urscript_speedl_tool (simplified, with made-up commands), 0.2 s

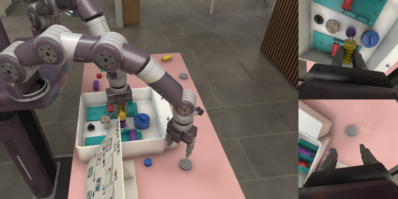R 113 723 559, 0 100 0, 79 0 -61, 70. L -119 710 734, 0 100 0, 95 0 30, 30. Base. Camera 1637, 0 66 75, 100 0 0

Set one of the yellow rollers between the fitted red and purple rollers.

right: speedl(in_tool([0.000, 0.000, 0.000, 0.00, 0.00, 0.00]), a=5)
right: rq_move(65)
left: speedl(in_tool([-0.157, -0.041, 0.083, -0.03, -0.01, 0.45]), a=5)
left: rq_move(187)
set_base([0.000, 0.000, 0.00])
